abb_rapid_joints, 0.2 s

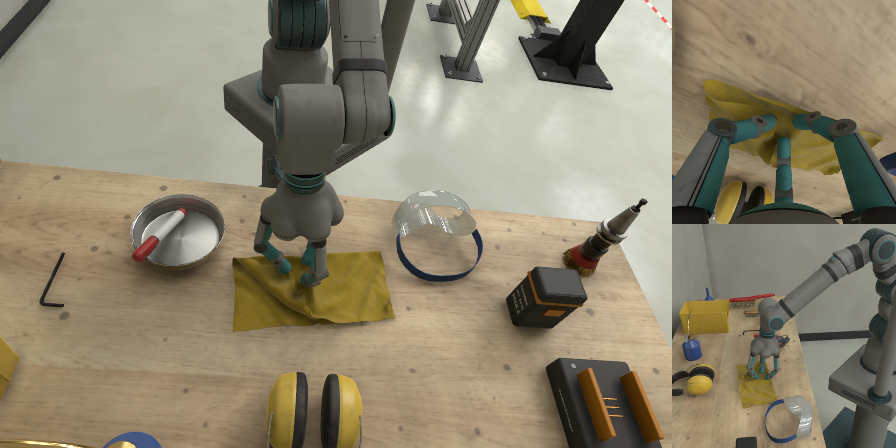R joints -56 4 16 106 2 45 -80, 357 399 23, 6 15 -99, -71 71 6, 29, tips 0 -24 178, 21 12 179, -22 12 179. Camera 666 662 654, -52 -36 -78, -70 70 15
MoveAbsJ [-56.4,3.9,16.4,105.9,2.4,44.7,-80.0], vmax, fine, tool0;
g_MoveTo 28.9;
Set_thumb [0.0,-23.7,178.4];
Set_index [20.9,12.4,178.7];
Set_middle [-21.5,12.2,178.7];

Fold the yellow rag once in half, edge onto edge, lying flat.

MoveAbsJ [-56.3,3.8,16.5,106.0,2.6,44.7,-80.2], vmax, fine, tool0;
g_MoveTo 31.0;
Set_thumb [0.0,-26.2,179.1];
Set_index [21.2,11.9,179.2];
Set_middle [-21.9,12.2,178.9];
